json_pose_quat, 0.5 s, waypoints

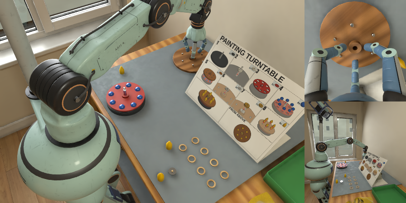R 654 218 62, 0 0 -100, 31 -95 0, 47, tips 0 -31 147, 27 16 147, -28 16 146. Base. Camera -37 -519 844, 34 56 -76, 85 -53 -1
{"arm": {"position": [0.654, 0.218, 0.062], "rotation": [0.002, 0.987, 0.159, -0.002], "gripper": 0.047, "thumb": [0.000, -0.031, 0.147], "index": [0.027, 0.016, 0.147], "middle": [-0.028, 0.016, 0.146]}, "base": [0.000, 0.000, 0.000]}

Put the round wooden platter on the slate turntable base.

{"arm": {"position": [0.654, 0.218, 0.036], "rotation": [0.001, 0.987, 0.159, 0.000], "index": [0.028, 0.016, 0.147]}}
